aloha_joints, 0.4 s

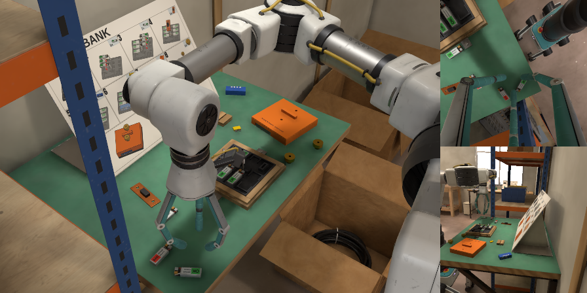R joints 100 24 -87 110 -85 93 151, 404 25 911, 0 -1 -100, -44 90 0, 39, tips 0 -26 199, 22 13 200, -23 13 200. Torso joints 272. Camera 94 429 1582, 40 -63 -66, -85 -53 -1
[1.741, 0.413, -1.525, 1.927, -1.490, 1.626, 2.634, 0.22, 0.000, -0.026, 0.199, 0.022, 0.013, 0.200, -0.023, 0.013, 0.200, 0.272]

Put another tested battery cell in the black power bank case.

[1.714, 0.312, -1.545, 1.884, -1.529, 1.598, 2.636, 0.22, 0.000, -0.026, 0.199, 0.023, 0.013, 0.199, -0.023, 0.013, 0.200, 0.272]
